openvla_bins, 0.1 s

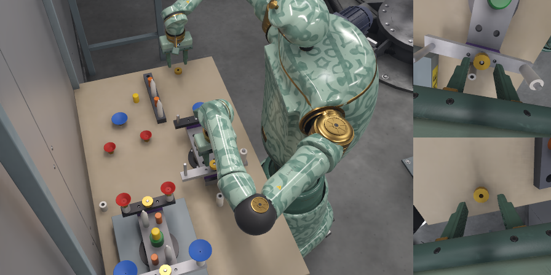R -110 -283 1657, -1 59 81, -96 22 -17, 50. L 24 65 1306, 0 59 81, 94 -27 20, 40. Base. Camera 1223, 1 -59 -80

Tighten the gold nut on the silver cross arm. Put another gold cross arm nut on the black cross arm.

128 129 130 128 128 128 116 128 129 129 128 128 128 93 128 128 128
